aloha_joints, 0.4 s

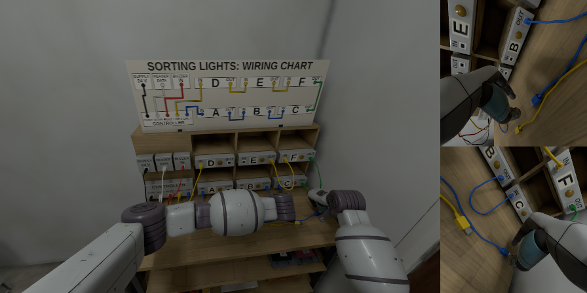R joints 26 23 9 102 16 -71 -28, 706 -487 46, 15 -40 -90, 96 26 5, 14, tips 21 34 153, 23 82 155, 9 55 93. L joints 75 4 -88 86 14 -115 64, 665 -89 59, -1 61 -79, -99 -9 -6, 13, tips 21 -35 154, 23 -82 155, 8 -54 93. Torso joints 540. Base. Head 0 29. Camera 156 0 695, 88 0 -48, 0 -100 0
[1.306, 0.078, -1.529, 1.495, 0.250, -2.002, 1.119, 0.11, 0.021, -0.035, 0.154, 0.023, -0.082, 0.155, 0.008, -0.054, 0.093, 0.449, 0.401, 0.159, 1.773, 0.276, -1.235, -0.482, 0.12, 0.021, 0.034, 0.153, 0.023, 0.082, 0.155, 0.009, 0.055, 0.093, 0.540, 0.000, 0.000, 0.000, -0.001, 0.501]

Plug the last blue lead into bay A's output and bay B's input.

[1.331, 0.067, -1.576, 1.468, 0.300, -2.013, 1.180, 0.11, 0.021, -0.035, 0.154, 0.023, -0.082, 0.155, 0.008, -0.054, 0.093, 0.450, 0.402, 0.160, 1.775, 0.277, -1.236, -0.481, 0.12, 0.021, 0.033, 0.153, 0.023, 0.082, 0.155, 0.009, 0.055, 0.093, 0.539, 0.000, 0.000, 0.000, -0.001, 0.501]
